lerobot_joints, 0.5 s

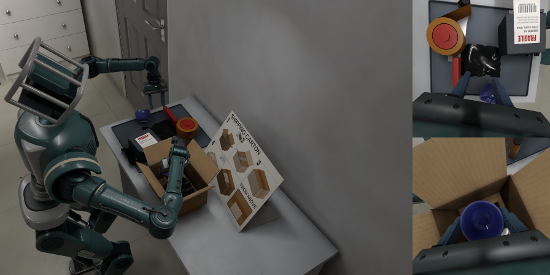R joints 75 47 -82 110 91 -68 -27, 428 -98 106, 2 43 -90, 100 -5 -1, 83. L joints 73 55 -67 89 94 -92 -60, 499 283 144, -1 -26 -97, -100 5 0, 48. Torso joints 354. Base. Camera 65 -1091 1327, 33 64 -70, 91 -41 5
{"right_j1.pos": 75.3, "right_j2.pos": 47.3, "right_j3.pos": -82.2, "right_j4.pos": 110.4, "right_j5.pos": 91.0, "right_j6.pos": -68.0, "right_j7.pos": -26.9, "right_grip.pos": 76, "left_j1.pos": 73.4, "left_j2.pos": 55.0, "left_j3.pos": -67.0, "left_j4.pos": 88.6, "left_j5.pos": 93.6, "left_j6.pos": -91.8, "left_j7.pos": -60.5, "left_grip.pos": 44, "t1.pos": 354.2, "forward.pos": 0.0, "left.pos": 0.0, "turn_left.pos": 0.0}

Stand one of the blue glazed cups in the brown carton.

{"right_j1.pos": 70.2, "right_j2.pos": 46.2, "right_j3.pos": -84.3, "right_j4.pos": 108.1, "right_j5.pos": 86.4, "right_j6.pos": -63.6, "right_j7.pos": -28.7, "right_grip.pos": 95, "left_j1.pos": 73.4, "left_j2.pos": 55.1, "left_j3.pos": -67.0, "left_j4.pos": 88.6, "left_j5.pos": 93.6, "left_j6.pos": -91.8, "left_j7.pos": -60.5, "left_grip.pos": 44, "t1.pos": 354.2, "forward.pos": 0.2, "left.pos": 0.0, "turn_left.pos": 0.0}
